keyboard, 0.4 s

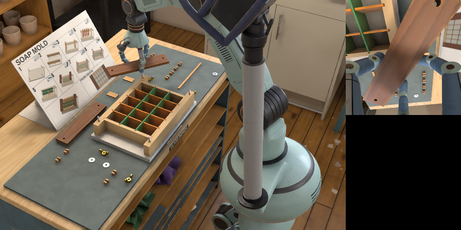R -127 1017 1459, -2 100 0, -41 -1 91, 63, tips 0 -46 147, 31 18 146, -31 18 145. Base. Camera 1168, 1 66 75, 100 -1 0

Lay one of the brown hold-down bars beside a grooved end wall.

> d66 r11 s23 k1 e30 x15
